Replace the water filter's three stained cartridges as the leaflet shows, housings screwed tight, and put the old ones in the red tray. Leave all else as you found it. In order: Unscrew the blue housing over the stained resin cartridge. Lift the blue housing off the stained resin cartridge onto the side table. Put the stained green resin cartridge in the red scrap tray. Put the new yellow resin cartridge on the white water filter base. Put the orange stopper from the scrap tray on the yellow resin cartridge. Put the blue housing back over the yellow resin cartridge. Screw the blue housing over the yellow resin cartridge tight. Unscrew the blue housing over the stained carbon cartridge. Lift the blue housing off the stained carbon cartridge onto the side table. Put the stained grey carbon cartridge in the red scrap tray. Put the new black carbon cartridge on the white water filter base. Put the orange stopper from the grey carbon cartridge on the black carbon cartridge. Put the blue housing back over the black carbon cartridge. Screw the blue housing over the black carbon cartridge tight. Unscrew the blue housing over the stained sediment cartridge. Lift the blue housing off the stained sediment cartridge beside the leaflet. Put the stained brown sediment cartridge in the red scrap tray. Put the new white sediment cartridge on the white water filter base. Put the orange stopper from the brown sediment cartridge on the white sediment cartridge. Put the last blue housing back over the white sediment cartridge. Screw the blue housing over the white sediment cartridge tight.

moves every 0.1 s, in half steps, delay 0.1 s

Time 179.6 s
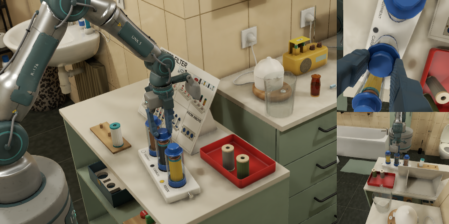C530 R473722598500600501598500519036e417589561

R496500482498622500500
R494500485498604500500
R494500489500580500500
R495500496500546500500
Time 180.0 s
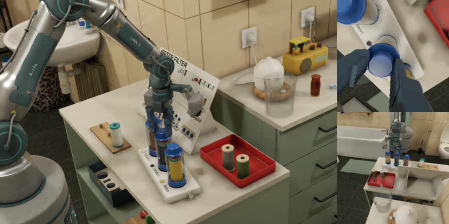C530 R472722595500600500583500444036e417588560

hold
hold
hold
R500500500500500500514
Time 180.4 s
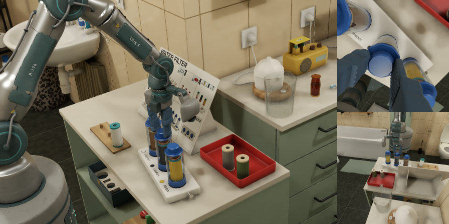C530 R471722595500600500575500434036e417588560

R500500500500500500511
hold
hold
R501498501500480500500
